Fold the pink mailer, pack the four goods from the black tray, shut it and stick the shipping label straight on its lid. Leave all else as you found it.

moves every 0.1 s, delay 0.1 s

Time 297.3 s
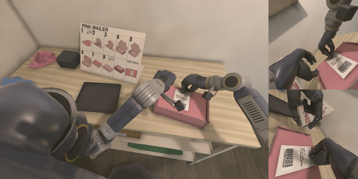C551 R562623349491599512440485579000t514550621i523546624m504550624r488551622l473559608e604589251 L534606347524591535444542429024t515473624i524434625m507434625r490459566l478460559e458627289 E531552

L475491545491513507500
L476491545491513507500
L478492542492511506500
L487495526495507503500
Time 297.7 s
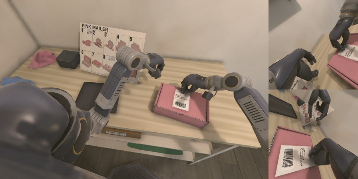C551 R562623349491599512440485579000t514550621i523545624m504550624r488551622l473559608e604589251 L522602366518597519428526436024t515473624i524434625m506434625r490459566l479461560e455618310 E531552

L496498508
hold
hold
hold
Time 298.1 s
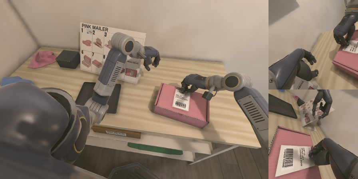C551 R562623349491599512440485579000t514550621i523545624m504550624r488551622l473559608e604589251 L518601373517598513423521440024t515473624i524434625m506434625r490459566l479461560e454614316 E531552

hold
hold
L501501500
hold
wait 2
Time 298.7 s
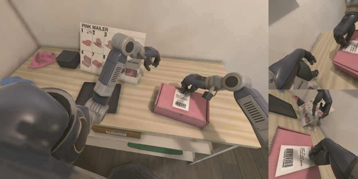C551 R562623349491599512440485579000t514550621i523545624m504550624r488551622l473559608e604589251 L519601373517598513423521440024t515473624i524434625m507434625r490459566l479461560e454614316 E531552

R501498498e502495501
R499490495e504493500
R493491486500499500500e506497493 L500499499
R489497476e506505485
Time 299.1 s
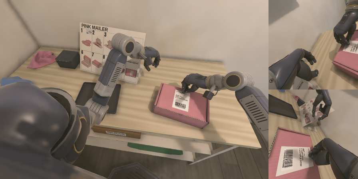C552 R560620346492599511440486579000t514550620i523546624m504551625r488551622l473559608e605588248 L519601372517598513423521440024t515473624i524434625m506434625r490459566l479461560e453614314 E531552

R492505480
R497510491
R500508498
R500503499
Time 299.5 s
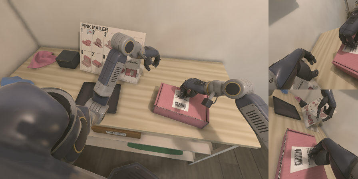C552 R558622341492599512440485579000t514550621i523546624m504550624r488551622l473559608e606591245 L519601372517598513423521440024t515473624i524434625m506434625r490459566l479461560e454614315 E531552

R499497494
R497491489
R494493483
R492501480
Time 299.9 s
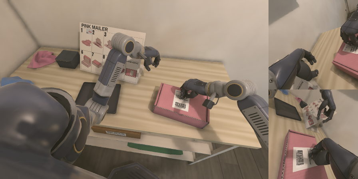C552 R557620338492599512440486579000t514550620i523546624m504551625r488551622l473559608e606590243 L519601372517598513423521440024t515473624i524434625m506434625r490459566l479461560e453614315 E531552

R494510486
R498513495
R500506499
R500501497
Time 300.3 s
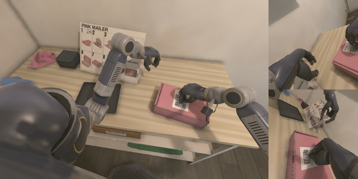C552 R556623334492599512440485578000t514550620i523546624m504550624r488551622l473559608e606594239 L519601373517598513423521440024t515473624i524434625m507434625r490459566l479461560e454614315 E531552

R498495492e504495498
R495491485
R493495484
R494504486
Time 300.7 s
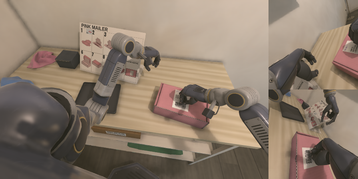C552 R554621330492599512440486579000t514550620i523546624m504551625r488551622l473559608e607593237 L519601372517598513423521440024t515473624i524434625m506434625r490459566l479461560e453614315 E531552

R497510492
R499510497
R500502499
R501494499
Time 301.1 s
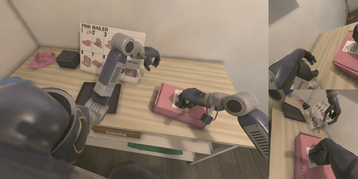C552 R553623327491599512440485579000t514550620i523546624m504550624r488551622l473559608e607595235 L519601373517598513423521440024t515473624i524434625m506434625r490459566l479461560e454614315 E531552

R501483500
R500475500
R500483499
R500494499
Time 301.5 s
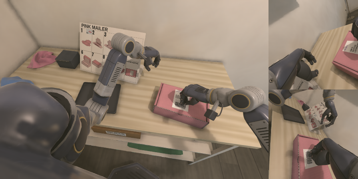C552 R553616327492599512440486579000t514550620i523546624m504551625r488551622l473559608e608592236 L519601372517598513423521440024t515473624i524434625m506434625r490459566l479461560e453614315 E531552

hold
hold
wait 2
R515489495t503511495i497495497m500497498r499504501l500504501e507492494 Lt500508500i500491500m500491500
R532479491500501500500t501487504i499512503m500512502r499518503l498516503e511488487 Lt500517500i500483500m500482500
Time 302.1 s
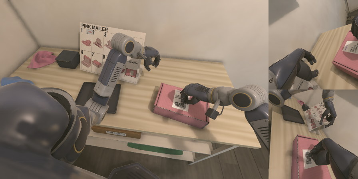C552 R554615327491599511440486578000t514550620i523546624m504551625r488551622l473559608e609591237 L519601372517598513423521440024t515473624i524434625m507434625r490459566l479461560e454614315 E531552

R543477490500504500500t501462506i500537504m499539503r499537502l499529501e511489482 Lt500524500i500476500m500477501
R547480490500506501500t500454505i500543502m499543501r499538499l499531497e509492480 Lt500523500i500478500m500478500
R550483489501508501500t502456501i499537499m500532498r501526498l501518496e507494478
R550485489501510500500i498520497m501514497r501513497l501511496e506496477
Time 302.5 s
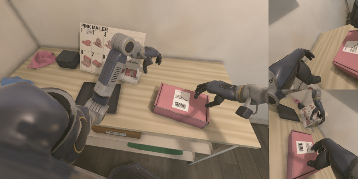C552 R573606323491599513445485582056t514515626i523583628m503588627r486588623l471590609e613587229 L519601372517598513423521440075t515498625i524408626m507409626r490459566l479461560e453614315 E531552

R551487489501511500500r501506499e505495479
R551488489501512500500e504495480
R551487488501512500500l500502499e504493483
R548487489501510500500
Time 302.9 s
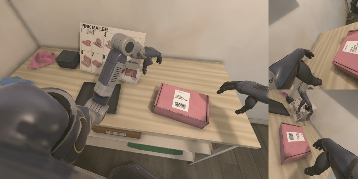C552 R596601319493599515460483590082t515498624i521596625m504596625r487596622l472597606e615585219 L519601372517598513423521440083t515502625i524405625m507405625r490459566l479461560e453614315 E531552

R530492493500506500500
R509497497500502500500
hold
hold
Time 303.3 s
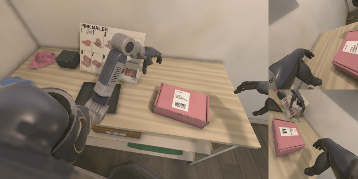C552 R607598317494598517467482593083t515498624i521596625m504596625r487597622l472597606e616584215 L519601372517598513423521440083t515502625i524405625m507405625r490459566l479461560e453614315 E531552

hold
hold
R498500500 L499499499
L498499499
L498499499
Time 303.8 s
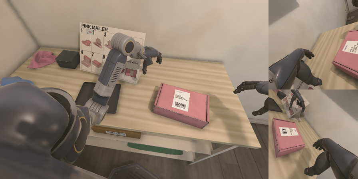C552 R606598317494598517467482593083t515498624i521596625m504596625r487597622l472597606e616584215 L518601372517598513423521440083t515502625i524405625m507405625r490459566l479461560e453614315 E531552

R498499500
hold
R499499499
hold
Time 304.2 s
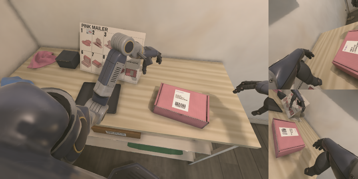C552 R606598317494598517467482593083t515498624i521596625m504596625r487597622l472597606e616584215 L518601372517598513423521440083t515502625i524405625m507405625r490459566l479461560e453614315 E531552

hold
hold
hold
hold
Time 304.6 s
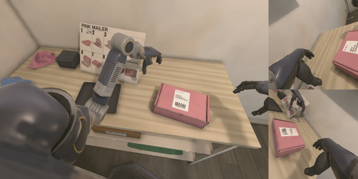C552 R606598317494598517467482593083t515498624i521596625m504596625r487597622l472597606e616584215 L518601372517598513423521440083t515502625i524405625m507405625r490459566l479461560e453614315 E531552

hold
hold
hold
hold
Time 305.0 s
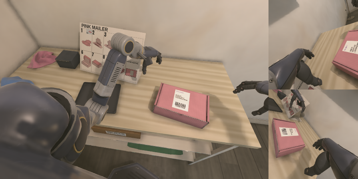C552 R606598317494598517467482593083t515498624i521596625m504596625r487597622l472597606e616584215 L518601372517598513423521440083t515502625i524405625m507405625r490459566l479461560e453614315 E531552

done
